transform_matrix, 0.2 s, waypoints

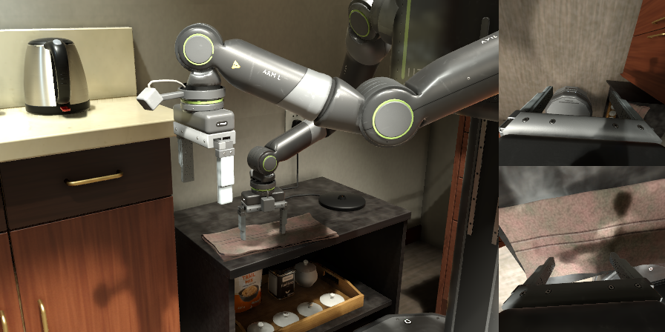R 213 -473 499, 0 0 -100, -97 23 0, 106. L 593 -92 826, 0 0 -100, 0 -100 0, 110. Camera 939 555 1083, -53 -80 -30, -83 55 0
right matrix: -0.231 -0.973 -0.004 0.213 -0.973 0.231 0.003 -0.473 -0.002 0.004 -1.000 0.499; gripper: 0.106
left matrix: 1.000 0.003 -0.003 0.593 0.003 -1.000 0.001 -0.092 -0.003 -0.001 -1.000 0.826; gripper: 0.110

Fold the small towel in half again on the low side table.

right matrix: -0.232 -0.973 -0.011 0.212 -0.973 0.232 -0.004 -0.458 0.006 0.010 -1.000 0.516
left matrix: 1.000 0.003 -0.002 0.593 0.003 -1.000 0.000 -0.092 -0.002 0.000 -1.000 0.826
